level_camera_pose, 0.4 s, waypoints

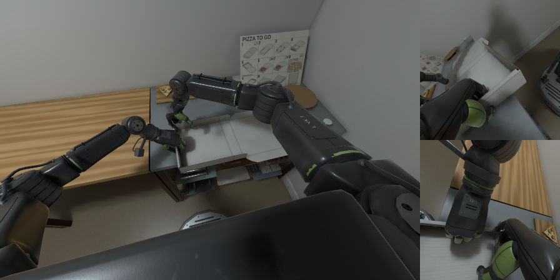R -121 521 415, 36 93 -10, -90 37 22, 46, tips 15 5 122, 15 88 123, 6 44 75, -10 40 66, -22 39 60. L -158 593 328, 3 100 0, -99 3 -16, 4, tips 16 -47 120, 21 -66 124, 4 -65 123, -12 -64 121, -28 -67 109. Base. Head -13 56. Camera 1432, 0 83 55, 100 0 0
R470630354536593490410537522046t500500500i500500500m500500500r500500500l500500500 L460648332503600500401503484004t500500500i500500500m500500500r500500500l500500500 B500500500 E500500

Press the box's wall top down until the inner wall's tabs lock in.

R468637355538592491411539522026t501510485i501490484m500500499r500500501l501500500 L461648332499600499401499484000t502481490i500518494m501508497r500504499l500502500
